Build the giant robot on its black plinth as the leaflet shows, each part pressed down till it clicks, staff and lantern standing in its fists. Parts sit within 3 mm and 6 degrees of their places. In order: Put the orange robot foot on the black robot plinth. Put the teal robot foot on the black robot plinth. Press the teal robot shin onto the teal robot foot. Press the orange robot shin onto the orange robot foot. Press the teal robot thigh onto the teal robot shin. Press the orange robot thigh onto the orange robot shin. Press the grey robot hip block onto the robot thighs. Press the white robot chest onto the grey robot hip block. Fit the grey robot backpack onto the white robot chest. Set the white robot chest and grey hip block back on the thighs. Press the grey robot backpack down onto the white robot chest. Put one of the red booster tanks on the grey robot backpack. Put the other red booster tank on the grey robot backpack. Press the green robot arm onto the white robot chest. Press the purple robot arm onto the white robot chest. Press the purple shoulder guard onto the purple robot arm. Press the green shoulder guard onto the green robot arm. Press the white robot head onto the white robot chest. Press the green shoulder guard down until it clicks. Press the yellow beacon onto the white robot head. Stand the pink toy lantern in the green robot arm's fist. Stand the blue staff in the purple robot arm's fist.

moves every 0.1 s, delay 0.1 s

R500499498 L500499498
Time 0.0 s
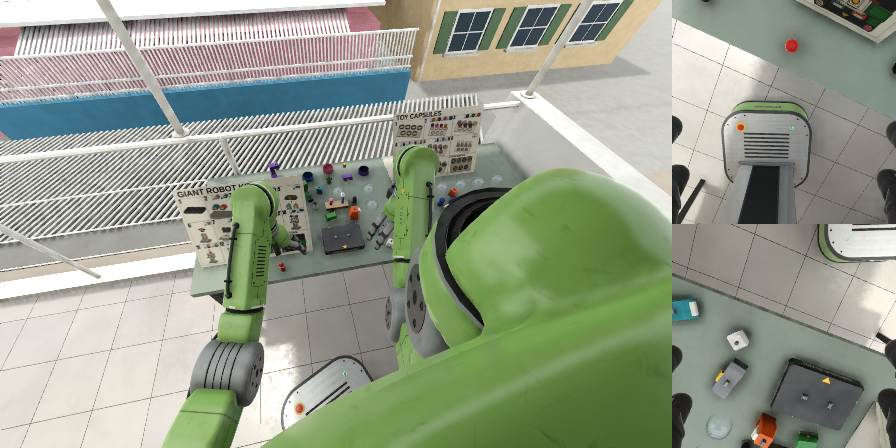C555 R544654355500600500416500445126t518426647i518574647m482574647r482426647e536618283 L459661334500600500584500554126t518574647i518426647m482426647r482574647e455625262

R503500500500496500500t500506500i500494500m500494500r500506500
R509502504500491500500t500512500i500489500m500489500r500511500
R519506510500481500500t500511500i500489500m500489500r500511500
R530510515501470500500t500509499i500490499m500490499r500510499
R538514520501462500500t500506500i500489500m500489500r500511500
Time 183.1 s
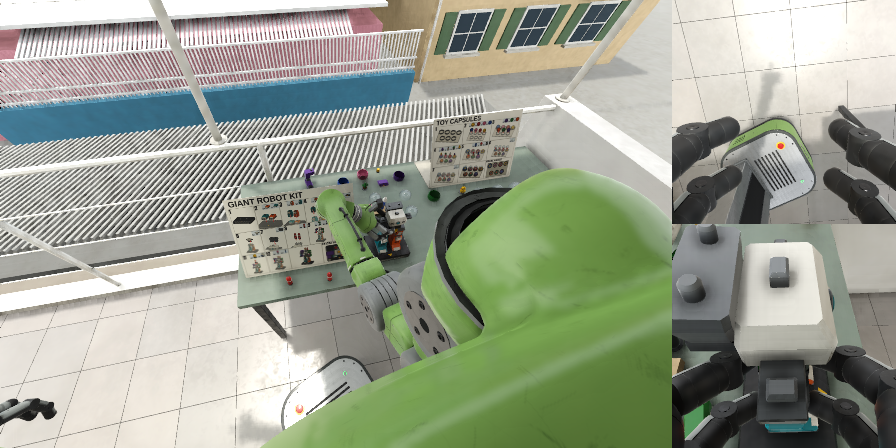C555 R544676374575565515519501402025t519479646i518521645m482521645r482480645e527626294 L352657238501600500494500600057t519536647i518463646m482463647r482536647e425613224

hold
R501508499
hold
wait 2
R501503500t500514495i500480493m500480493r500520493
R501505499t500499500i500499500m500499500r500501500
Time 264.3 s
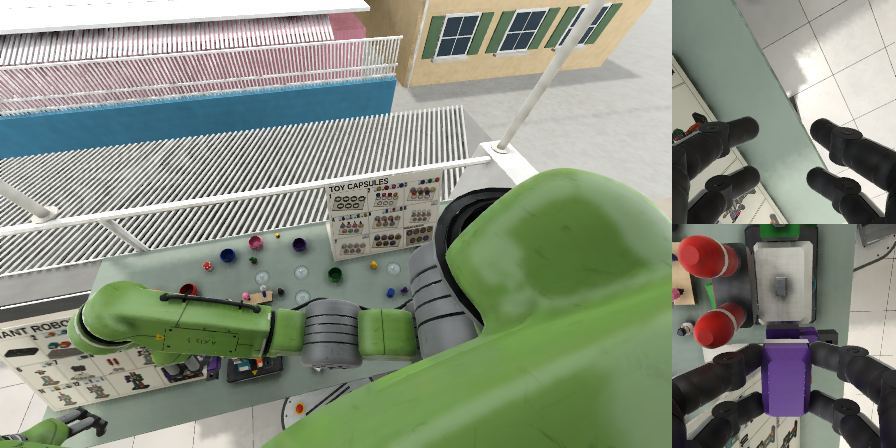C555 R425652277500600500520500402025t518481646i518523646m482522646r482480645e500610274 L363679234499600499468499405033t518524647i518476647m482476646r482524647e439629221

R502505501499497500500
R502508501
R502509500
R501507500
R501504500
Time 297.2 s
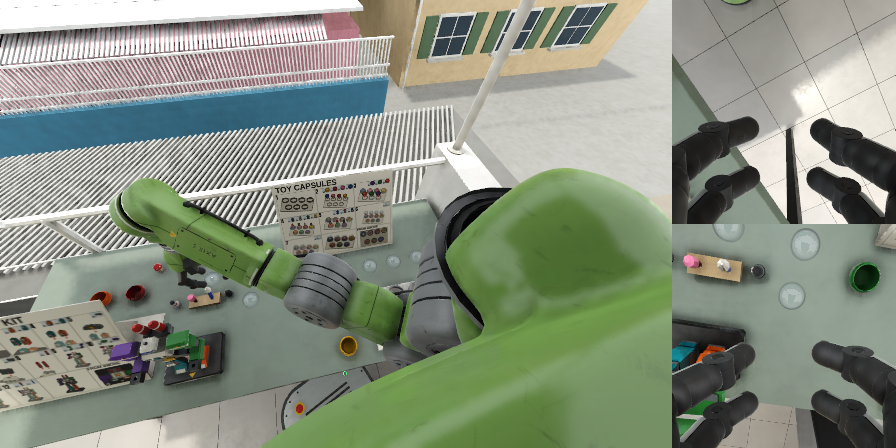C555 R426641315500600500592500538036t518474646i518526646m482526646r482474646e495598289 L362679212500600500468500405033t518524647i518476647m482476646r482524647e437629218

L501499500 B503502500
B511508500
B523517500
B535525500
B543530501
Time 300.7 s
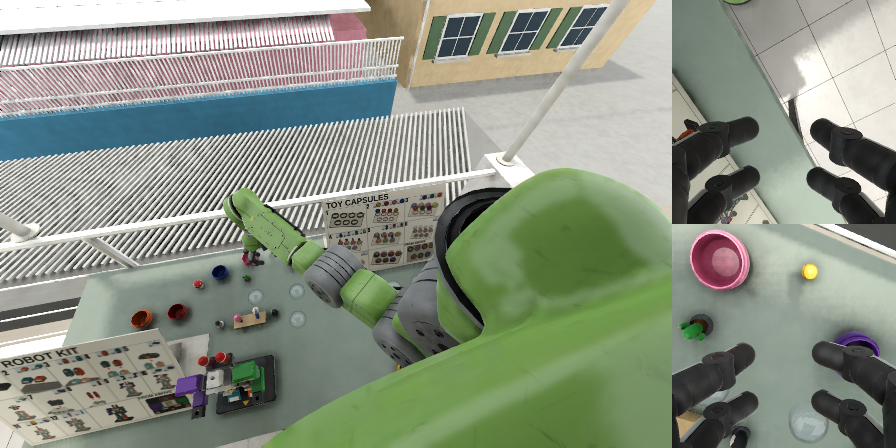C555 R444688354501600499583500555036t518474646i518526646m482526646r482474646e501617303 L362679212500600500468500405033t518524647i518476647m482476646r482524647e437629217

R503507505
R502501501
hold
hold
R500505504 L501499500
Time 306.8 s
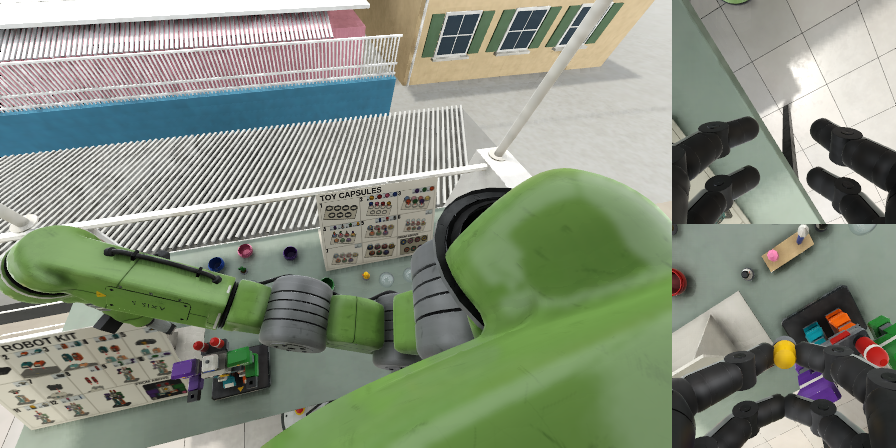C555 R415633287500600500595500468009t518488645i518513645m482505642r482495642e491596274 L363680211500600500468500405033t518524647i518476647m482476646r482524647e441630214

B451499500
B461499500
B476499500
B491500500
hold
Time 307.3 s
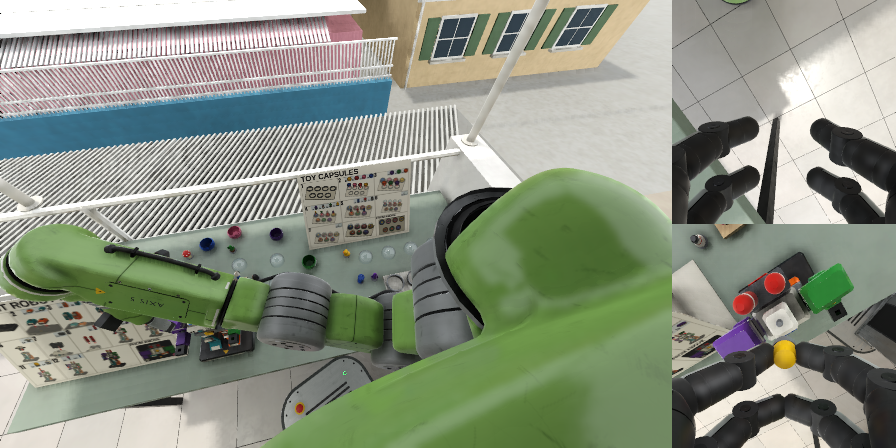C555 R413633290500600501595501468009t518488645i518513645m482505642r482495642e485595282 L361680214500600501468501405033t518524647i518476647m482476646r482524647e435631221

hold
hold
hold
hold
hold
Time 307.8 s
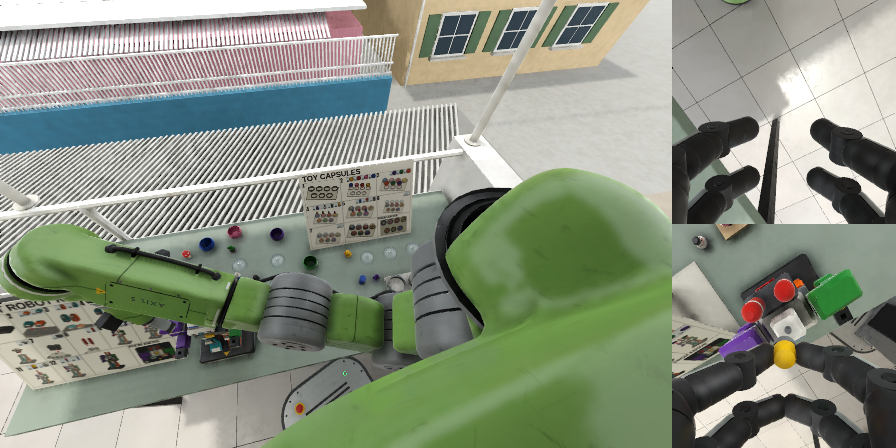C555 R414634288500600500595500468009t518488645i518513645m482505642r482495642e488595278 L362680212501600500468500405033t518524647i518476647m482476646r482524647e438631217

hold
hold
hold
R501505500 Le499505500
R502511499
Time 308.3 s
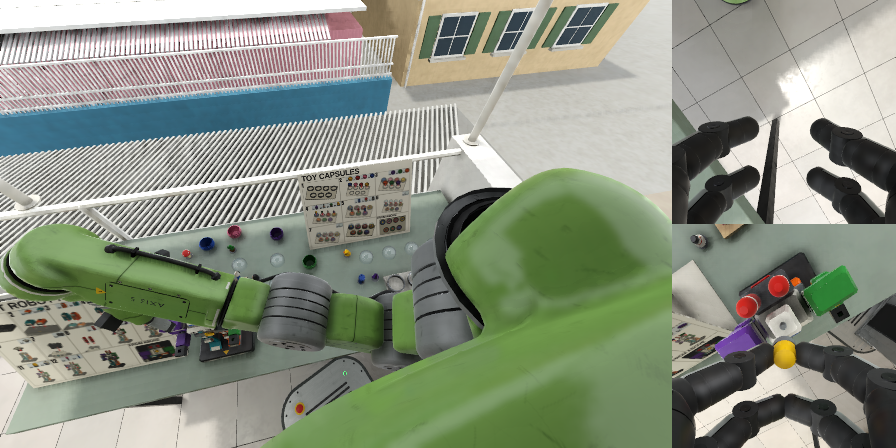C555 R414634288500600500595500468009t518488645i518513645m482505642r482495642e487596279 L362680213501600500468500405033t518524647i518476647m482476646r482524647e437631218

R503518498e501511499
R502520498e503510500
R502518499
R501511500
R501504501
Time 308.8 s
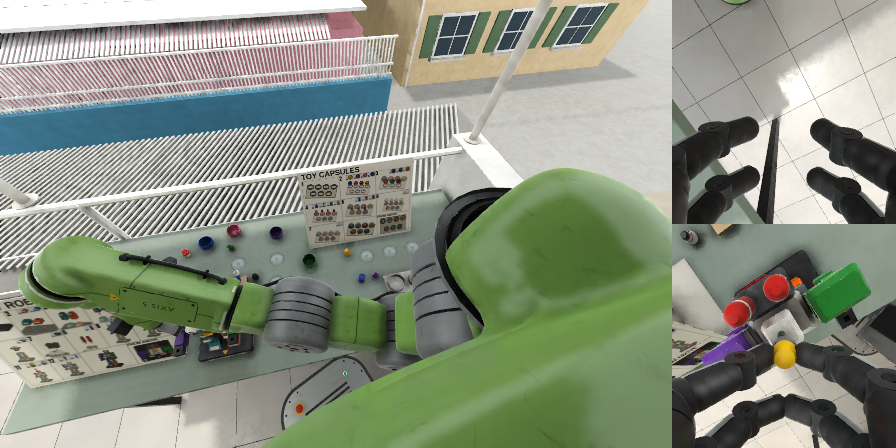C555 R414641288500600500595500468009t518488645i518513645m482505642r482495642e488599279 L362678213500600500468500405033t518524647i518476647m482476646r482524647e437630218

R501501500
hold
hold
hold
hold
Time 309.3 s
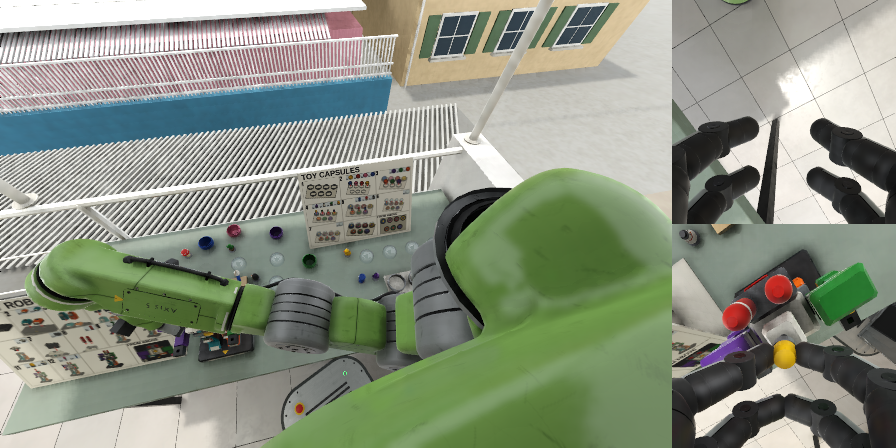C555 R414642288500600500595500468009t518488645i518513645m482505642r482495642e488599279 L362678213500600500468500405033t518524647i518476647m482476646r482524647e437630218

R502501501
R502504501499500499500
R501507501
R501508501499500500500
R502507500
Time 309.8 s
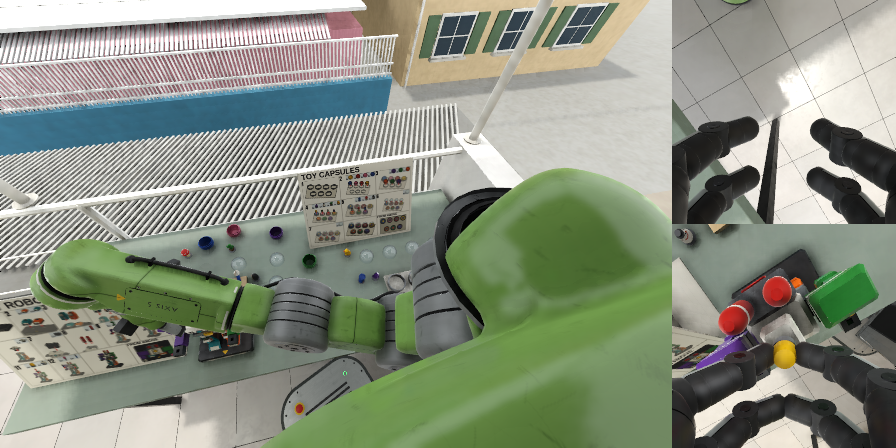C555 R414644288501600499595499468009t518488645i518513645m482505642r482495642e488601279 L362678213500600500468500405033t518524647i518476647m482476646r482524647e437630218

R502505499
R502504500
R502504500
R502505500
R502507500
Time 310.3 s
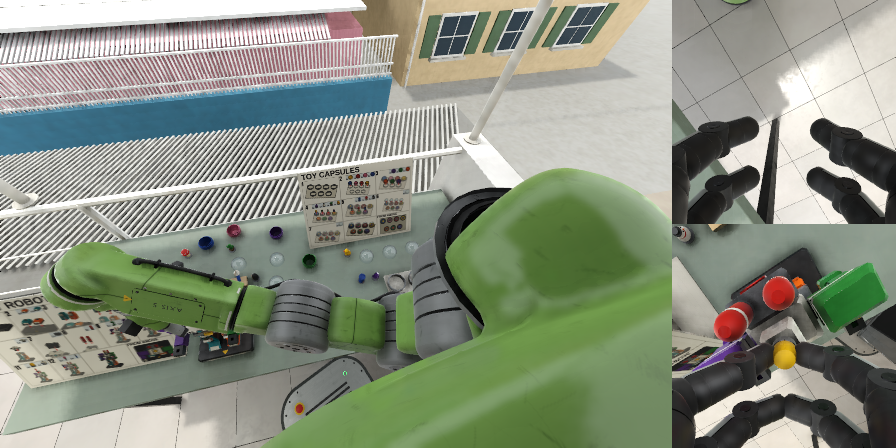C555 R414647289500600499595499468009t518488645i518513645m482505642r482495642e488602280 L362678213500600500468500405033t518524647i518476647m482476646r482524647e437630218

R502508500
R502509500
hold
hold
R501501500t500513494i500480491m500486493r500514493
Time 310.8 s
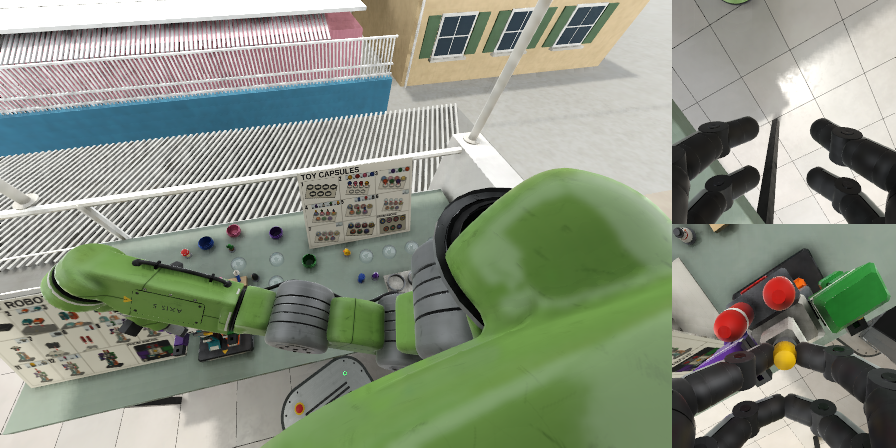C555 R413647289500600500595500468009t518489645i518513645m482505642r482495642e487603280 L361678213500600500468500405033t518524647i518476647m482476646r482524647e436630218

R502502500t500500501i500499500m500499500r500501500
R502501500t500499500i500501500m500501500r500499500
R503499499t500498500m500501500r500499500
R503498499t500498499i500501499m500501499r500499499
R503497500t500498500i500502500m500502500r500498500
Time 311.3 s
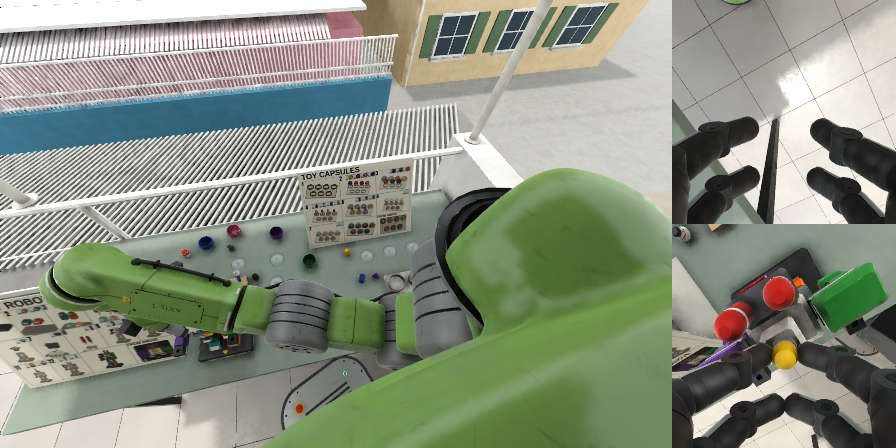C555 R414646288501600499595499468015t518485645i518516646m482507643r482493643e488602279 L362678213500600500468500405033t518524647i518476647m482476646r482524647e437630218

R502493500t500493500i500507500m500510501r500490501
R501488500t500492501i500506501m500512503r500488503
R501480502500502500500t500494501m500511503r500489503
R500475507499506500500m500507503r500493503
R498475520498515501500m500504501r500496501
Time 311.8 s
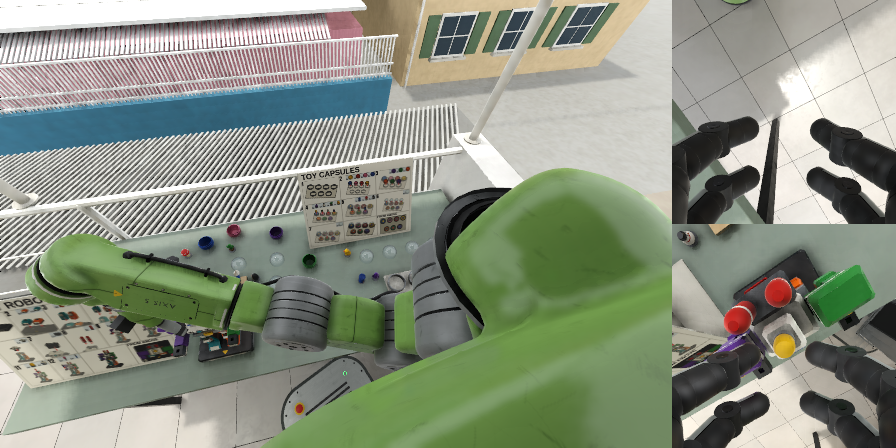C555 R414639290500600498593499464029t518477646i518522646m482520646r482480646e487597280 L362678213500600500468500405033t518524647i518476647m482476646r482524647e437630218

R497481533497524501500e492486517
R495492546497534502500m500502500r500498500e494494523
R494504552497540503500e493509526 Le499500500
R494519550497538504500
R495531545498534504500
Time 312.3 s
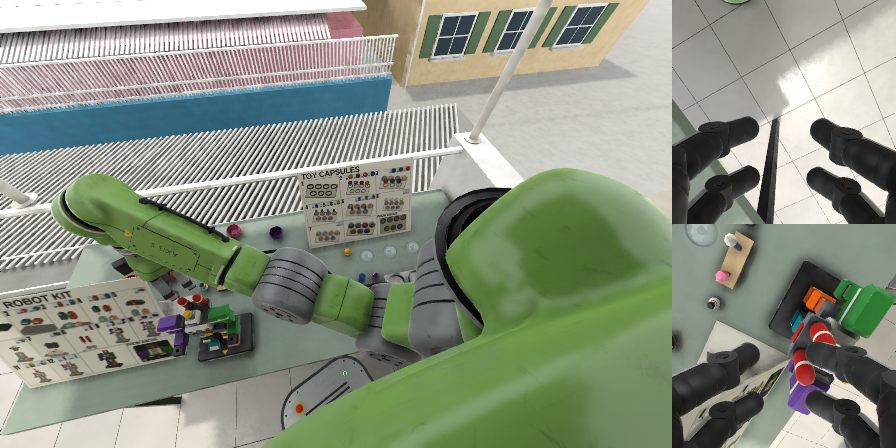C555 R410637313494600494556498417029t518477647i518522646m482523646r482477646e483597292 L362677213500600500468500405033t518524647i518476647m482476646r482524647e437629218

R497544536499528504500
R497553528500523504500
R498557523500519503500
R498557521500517503500
R499554518501515503500
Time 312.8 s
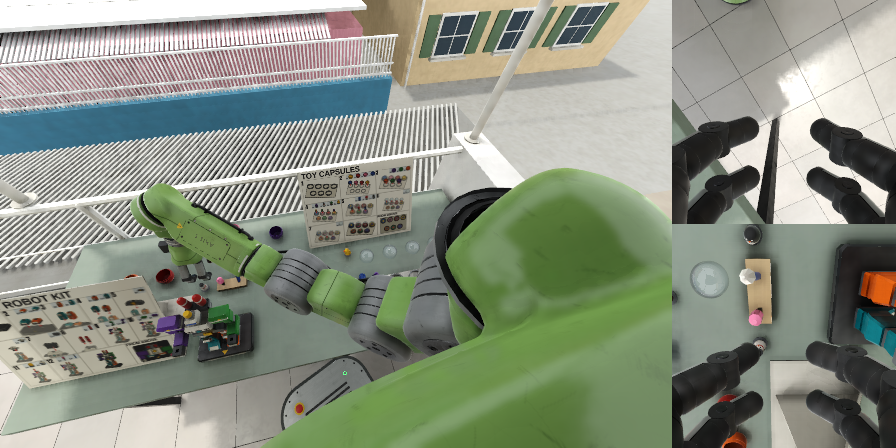C555 R407664329488599496517498401029t518477647i518522646m482523646r482477646e484614299 L362678212500600500468500405033t518524647i518476647m482476646r482524647e437629218

R499547516501513503500
R500535511501510503500
R500522507501506502500
R501511503
hold
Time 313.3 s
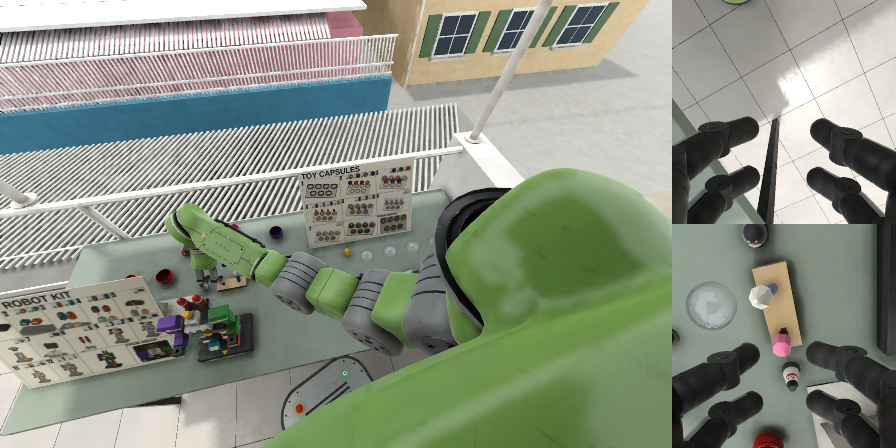C555 R406681335485599498501499400029t518477647i518522646m482523646r482477646e485619300 L362678212500600500468500405033t518524647i518476647m482476646r482524647e437629218

R502499499501500501500
R501499499
hold
R501500499t500499500i500501500m500501500
R501505500
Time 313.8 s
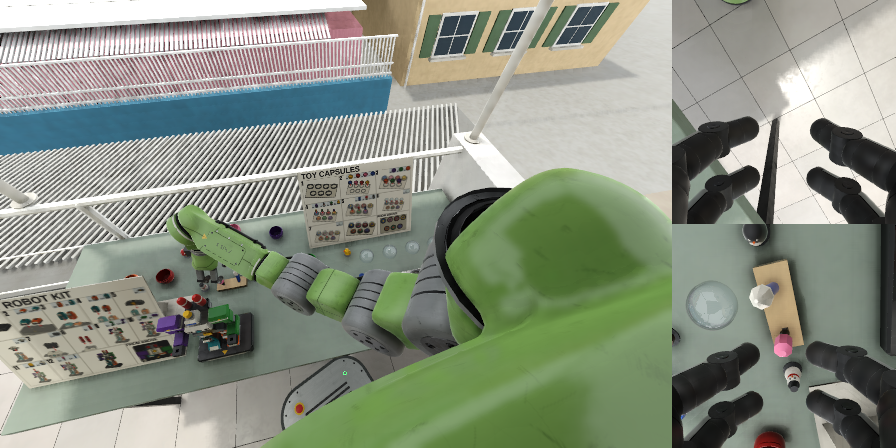C555 R406681335484599499501499400029t518477647i518522646m482523646r482477646e485620300 L362678212500600500468500405033t518524647i518476647m482476646r482524647e437629218

R501511500
R501520500
R501527500
R501531499
R501530499500501501500
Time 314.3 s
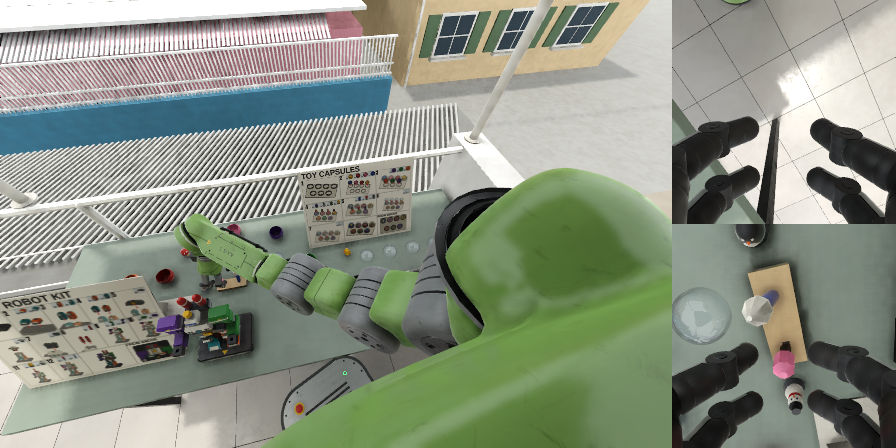C555 R406693335485599499501499400031t518476647i518523646m482524646r482477646e484621300 L362678212500600500468500405033t518524647i518476647m482476646r482524647e437629218

R503523499
R503514499
R502506499
hold
R502500499
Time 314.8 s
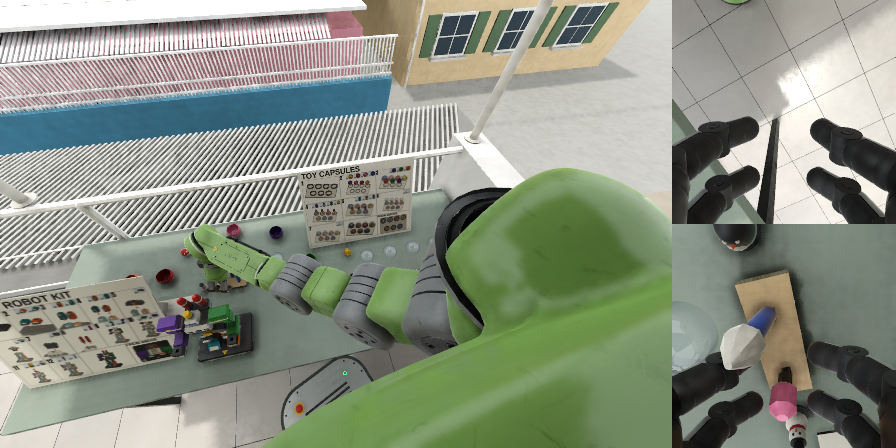C555 R406700335484599499500499400031t518476647i518523646m482524646r482477646e483622300 L362678212500600500468500405033t518524647i518476647m482476646r482524647e437629218

hold
Rm500491500r500508500
Rm500485495r500515495
Rm500485495r500515495
Rm500486494r500514494
Rm500486494r500514494
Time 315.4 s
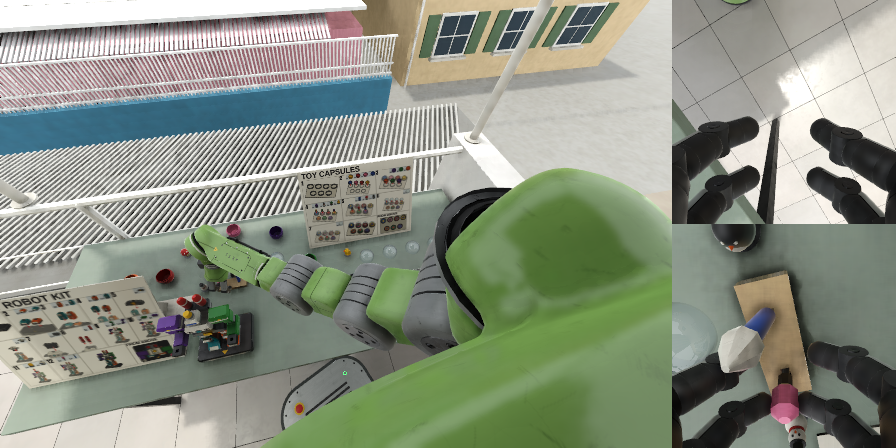C555 R406701335484599499500499400031t518476647i518523646m482515645r482485644e484622300 L362678212500600500468500405033t518524647i518476647m482476646r482524647e437629218

hold
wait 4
R503499500
R504499499
R504499499
R504499499
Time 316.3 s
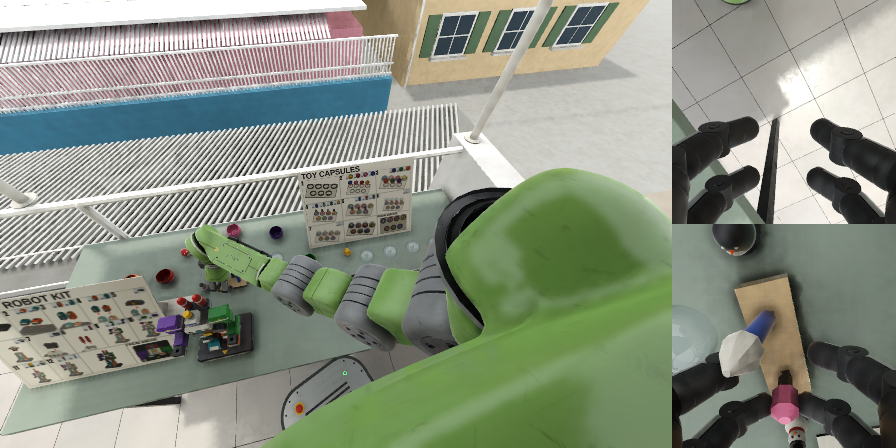C555 R407701335484599499500499400031t518476647i518523646m482515644r482486644e485623300 L362678212500600500468500405033t518524647i518476647m482476646r482524647e437629218

hold
hold
hold
R501494500
R502486500
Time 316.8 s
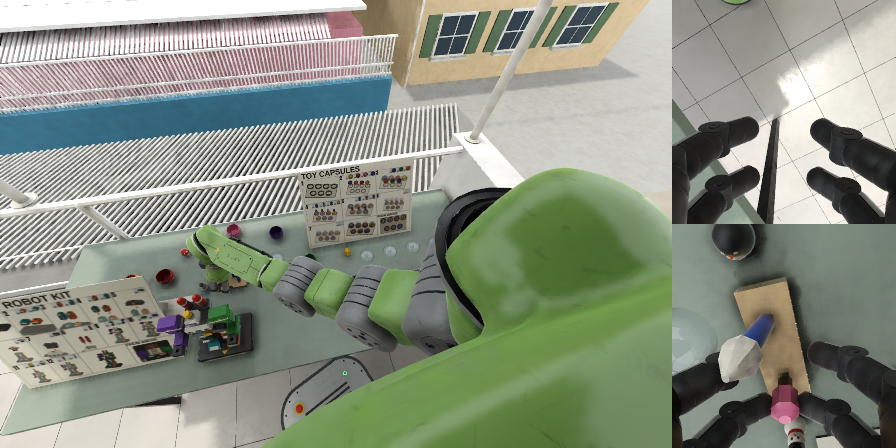C555 R408700335484599499500499400031t518476647i518523646m482515644r482486644e485623300 L362678212500600500468500405033t518524647i518476647m482476646r482524647e437629218

R502476499
R501468498
R498459496500503500500
R496453492500506499500
R493449486500510499500
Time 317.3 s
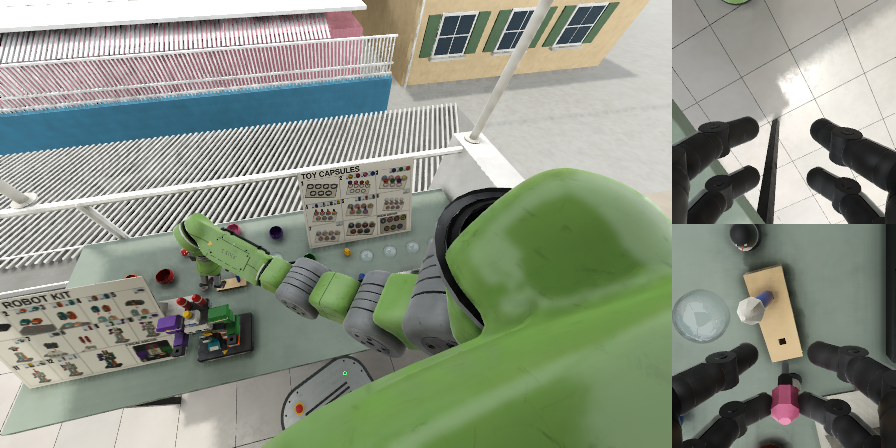C555 R407682333484599500496500400031t518476647i518523646m482515644r482486644e486621298 L362678212500600500468500405033t518524647i518476647m482476646r482524647e437629218

R490446481500513500500
R490446477500516499500
R491445473499518499500
R493447468499520499500
R495450464500522499500
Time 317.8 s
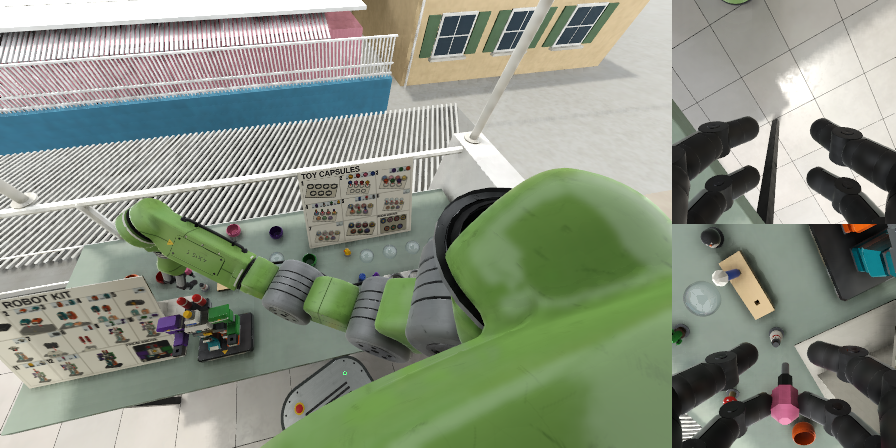C555 R401653320485599505466500406031t518476647i518523646m482515644r482486644e481613292 L362678212500600500468500405033t518524647i518476647m482476646r482524647e437629218

R498455459500525499500
R502460454500527499500
R508468450499530499500e498483475
R514477448499532500500 Le499501500
R523489448500535499500
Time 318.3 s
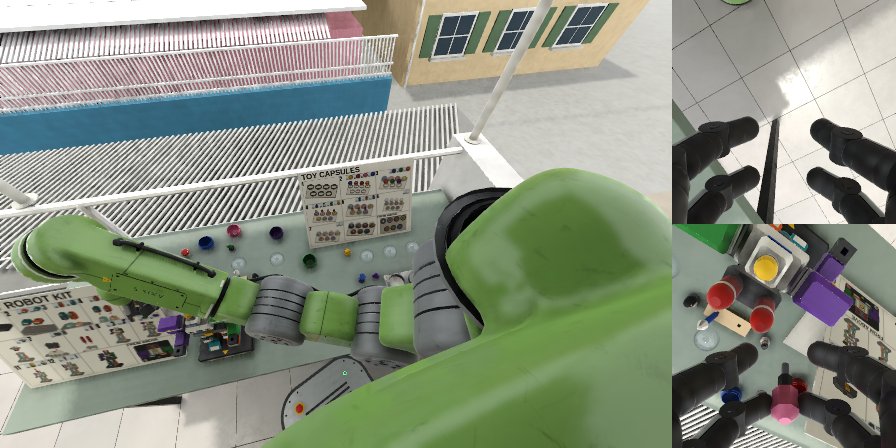C555 R404635296489599512423499436031t518476647i518523646m482515644r482486644e480607280 L362679213501600500468500405033t518524647i518476647m482476646r482524647e437630218

R530501451500537499500
R535512461499536499500
R540524472499534499500
R541535484499531498500
R539542494499527498500
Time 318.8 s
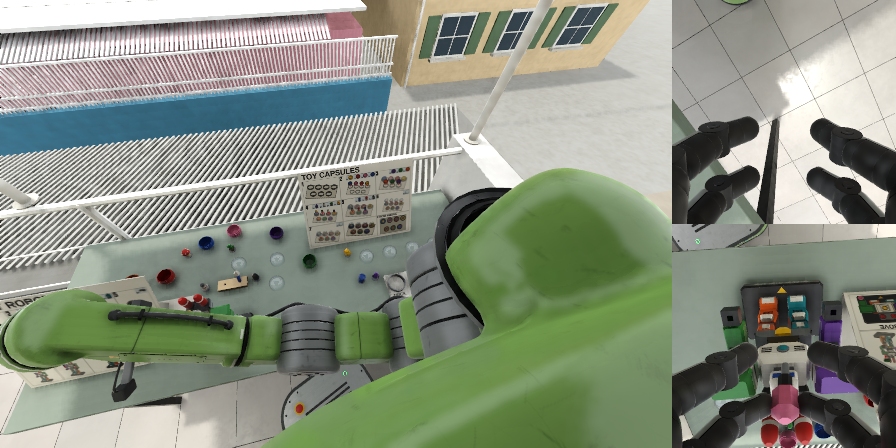C555 R422644278499599515400500494031t518476647i518523646m482515644r482486644e494611272 L362679213500600500468500405033t518524647i518476647m482476646r482524647e437631218

R533542500500521499500
R525537503500515499500
R516526503500509499500
R508516502500504499500
hold
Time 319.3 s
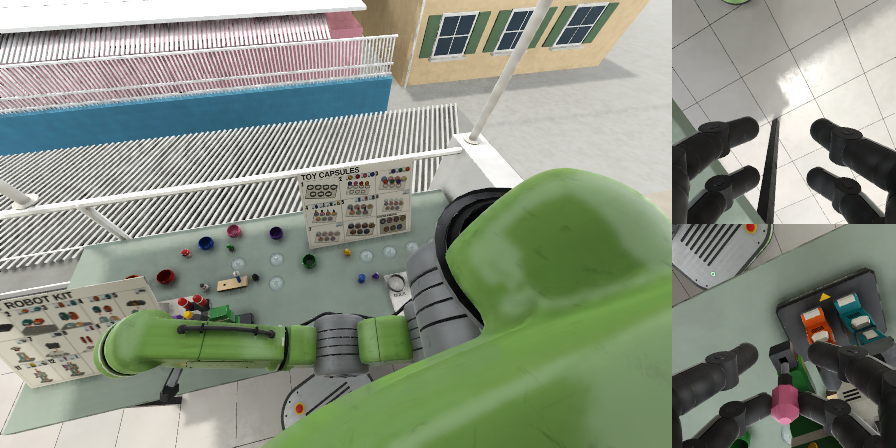C555 R433661279504599515402501519031t518476647i518523646m482515644r482486644e504624272 L361679213500600500468500405033t518524647i518476647m482476646r482524647e437631218

R502502500
hold
hold
hold
R501498500503500500500
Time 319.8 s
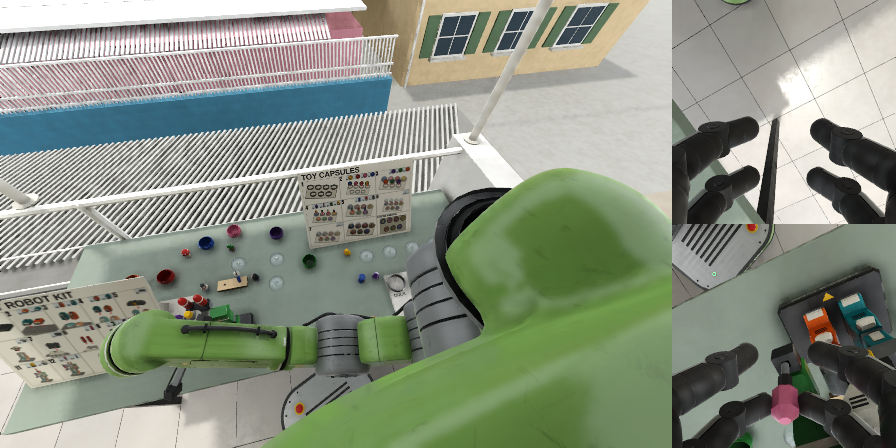C555 R433661279504599515402501519031t518476647i518523646m482515644r482486644e504624272 L362679213500600500468500405033t518524647i518476647m482476646r482524647e437631218

R500498500505500499500
R501500499504500499500
R501504499
R502505500e500501500
R502504500e501499500
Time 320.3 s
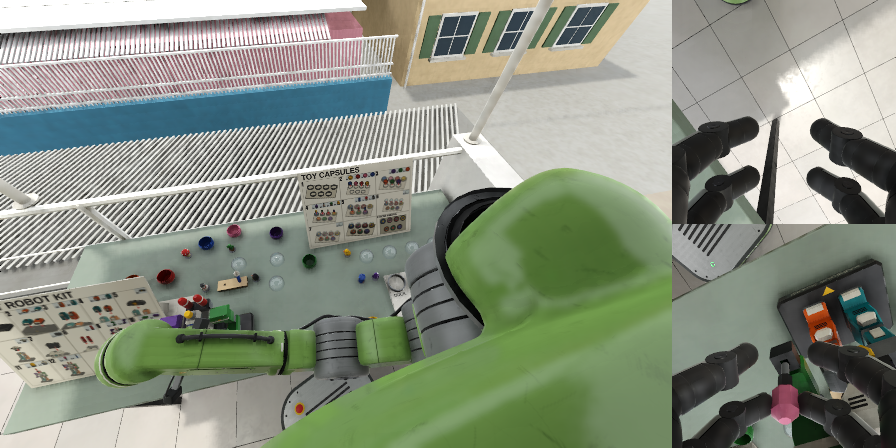C555 R433663279505598520402501519031t518476647i518523646m482515644r482486644e503624271 L362679213501600500468500405033t518524647i518476647m482476646r482524647e437631218

R502503500e501498500
R502503500e501499500 Le500500500
R501502500e500499500 Le500501500
R501503499e500499500 Le499502500
R501504499e500501500
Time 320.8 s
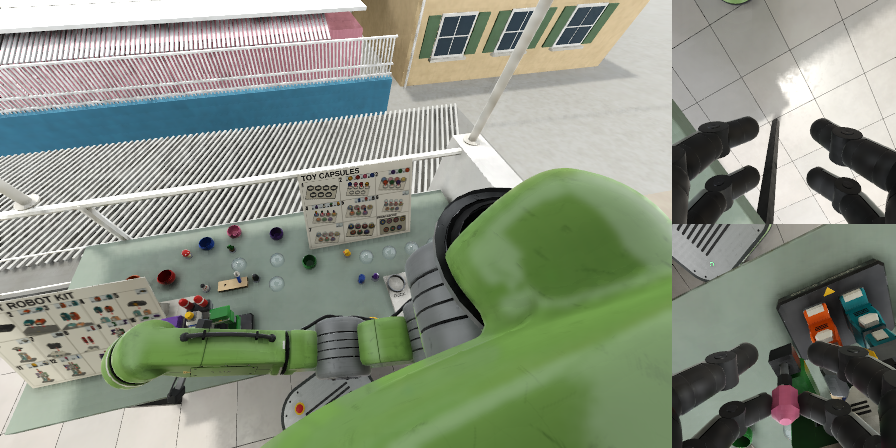C555 R433665279505598520402501520031t518476647i518523646m482515644r482486644e504624271 L361680213500600500468500405033t518524647i518476647m482476646r482524647e437632218

R502505500e501501500 Le499502500
R502507500e501502500
R502508500e500504500
R502508500e500505500
R502505500e500503500
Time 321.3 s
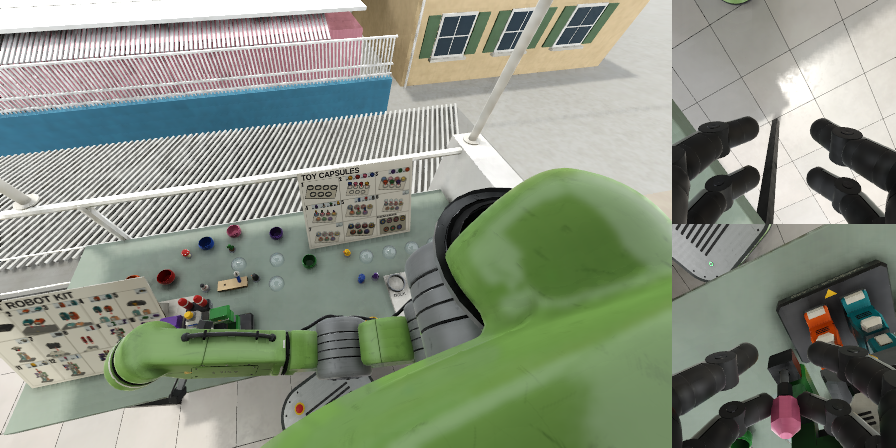C555 R433667279505598520402501520031t518476647i518523646m482515644r482486644e504624271 L361679213500600500468500405033t518524647i518476647m482476646r482524647e437632218

R502503500e501501500
hold
hold
hold
R501499499
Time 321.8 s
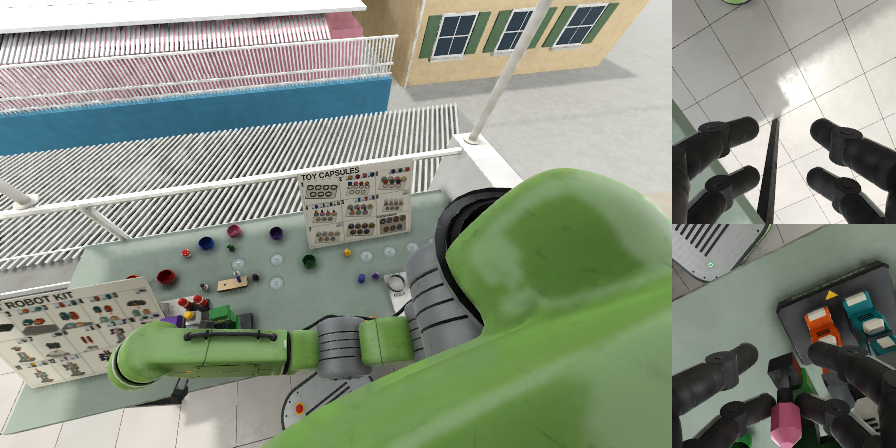C555 R433667279505598520402501519031t518476647i518523646m482514644r482487643e505624271 L361679213500600500468500405033t518524647i518476647m482476646r482524647e437632218

R501498499501500500500
R502499499505499500500
R502500498509499501500
R502500498508499501500
hold
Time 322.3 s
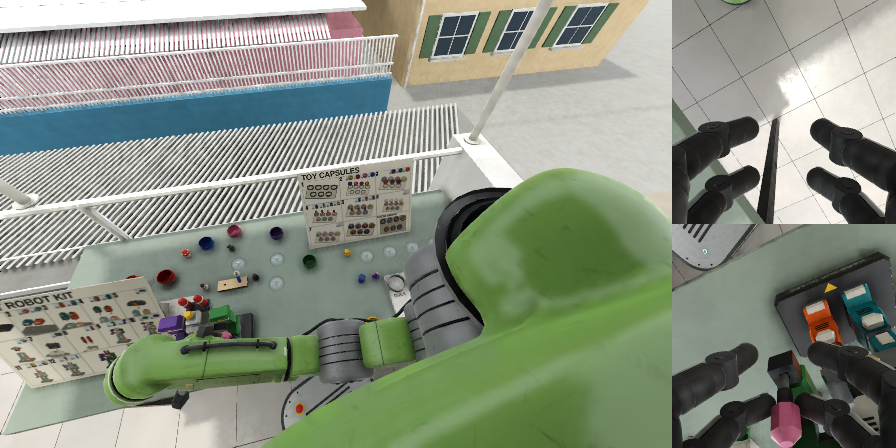C555 R433667279504596529402499518031t518476647i518523646m482514644r482487644e505625270 L362679213500600500468500405033t518524647i518476647m482476646r482524647e437632218

hold
hold
hold
hold
hold
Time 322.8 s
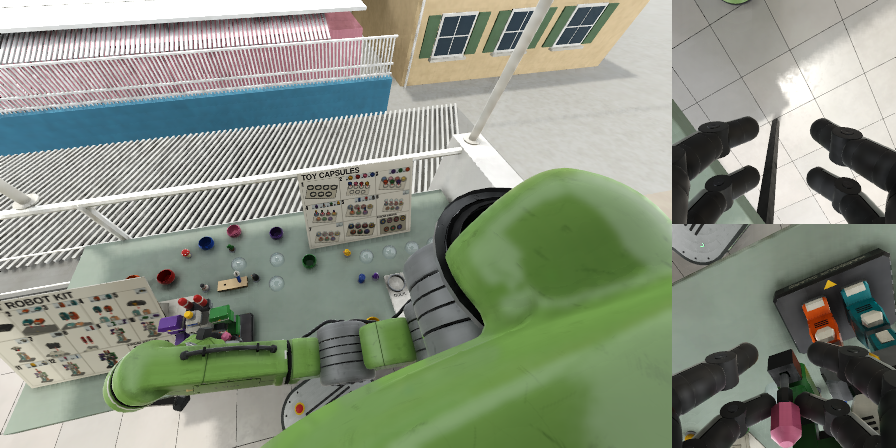C555 R433667279504595530402499518031t518476647i518523646m482514644r482487644e505625269 L362679213500600500468500405033t518524647i518476647m482476646r482524647e437632218

R501500500
hold
R501501500
R502502500
R502502500
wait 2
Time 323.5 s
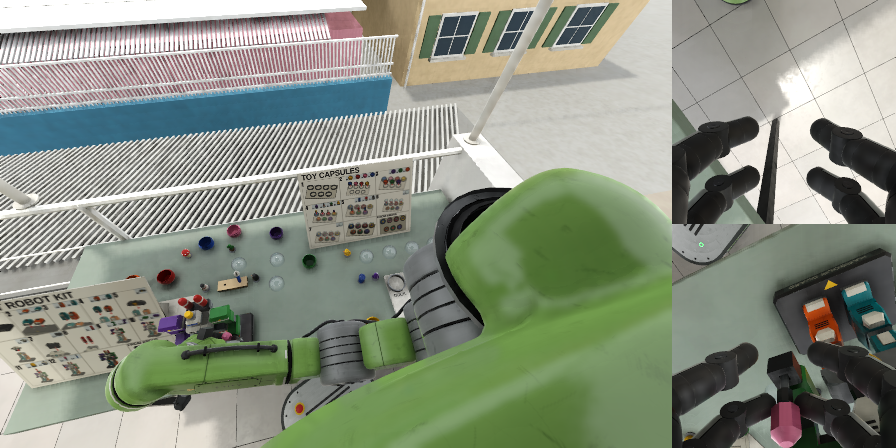C555 R433668279504595530402499518031t518476647i518523646m482514644r482487644e505625270 L362679213500600500468500405033t518524647i518476647m482476646r482524647e437632218

hold
R501501499
R501503499
R501504500
R502504500
R502503500
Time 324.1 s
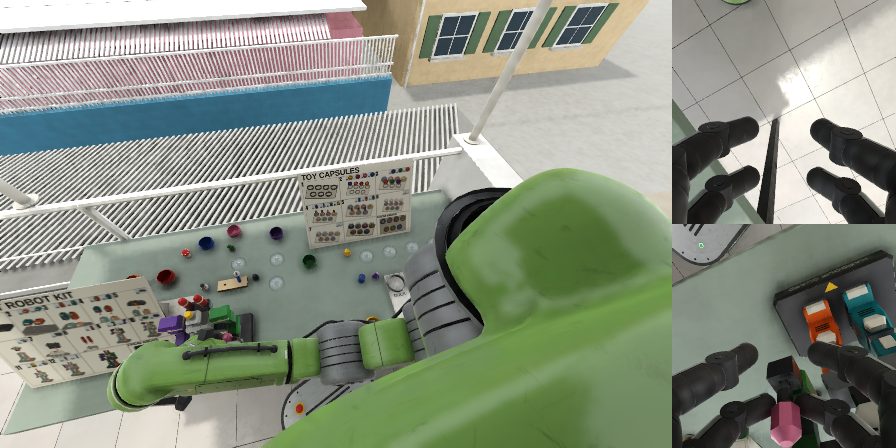C555 R433670279505595530402499518031t518476647i518523646m482514644r482487644e505626270 L362679213500600500468500405033t518524647i518476647m482476646r482524647e437632218

R501502500
R501502500
R501502499
hold
hold
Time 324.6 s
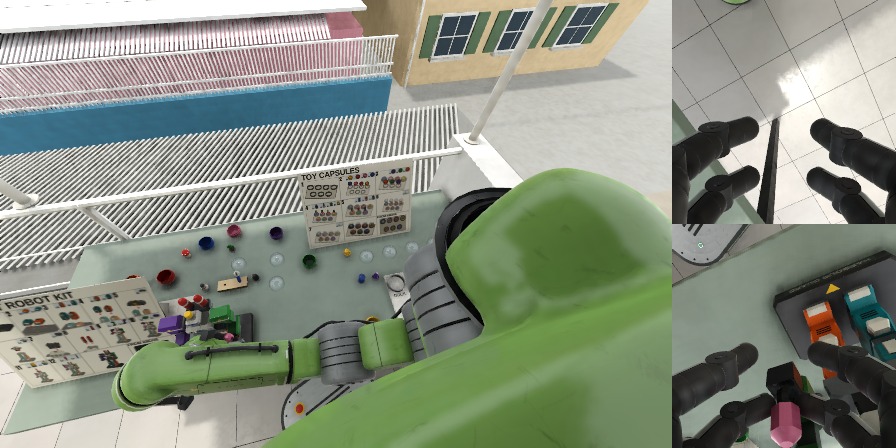C555 R433671279504595530402499518031t518476647i518523646m482514644r482487643e505627270 L362679213500600500468500405033t518524647i518476647m482476646r482524647e437632218

R502500500
hold
hold
hold
Rm500508499r500493499
Rm500506498r500494498
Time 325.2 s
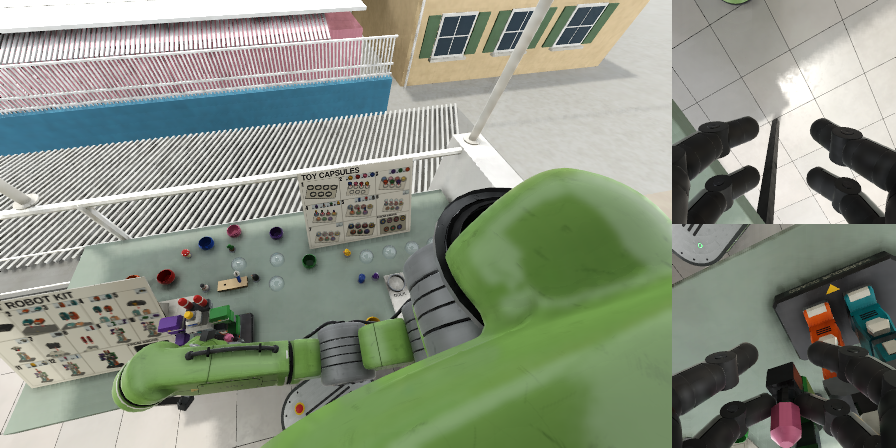C555 R433671279504595530402499518031t518476647i518523646m482514644r482486643e506627270 L362679213500600500468500405033t518524647i518476647m482476646r482524647e437632218

Rm500506498r500493498
Rm500510501r500490501
Rm500515503r500485503
Rm500512503
Rm500507503r500492503
